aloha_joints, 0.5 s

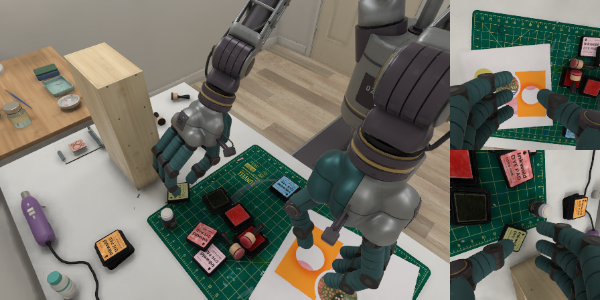R joints -11 65 -12 57 -29 35 32, 1045 -133 98, 47 -8 -88, 87 -11 48, 40, tips 0 -36 232, 37 33 234, 0 33 234, -37 32 235. L joints -2 65 -10 34 -12 73 97, 979 260 185, 14 1 -99, 13 -99 1, 44, tips 0 38 232, 37 -35 235, 0 -35 235, -37 -35 234. Torso joints 16. Camera 1272 311 707, -46 -52 -72, -75 67 -1
[-0.035, 1.139, -0.171, 0.586, -0.208, 1.271, 1.696, 0.22, 0.000, 0.038, 0.232, 0.037, -0.035, 0.235, 0.000, -0.035, 0.235, -0.037, -0.035, 0.234, -0.194, 1.138, -0.202, 0.997, -0.505, 0.608, 0.555, 0.20, 0.000, -0.036, 0.232, 0.037, 0.033, 0.234, 0.000, 0.033, 0.234, -0.037, 0.032, 0.235, 0.016]

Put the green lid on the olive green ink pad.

[-0.035, 1.140, -0.171, 0.581, -0.208, 1.275, 1.695, 0.22, 0.000, 0.037, 0.232, 0.037, -0.034, 0.235, 0.000, -0.035, 0.235, -0.037, -0.035, 0.234, -0.143, 1.196, -0.183, 0.882, -0.490, 0.619, 0.518, 0.20, 0.000, -0.035, 0.231, 0.037, 0.033, 0.234, 0.000, 0.033, 0.234, -0.037, 0.033, 0.235, 0.016]
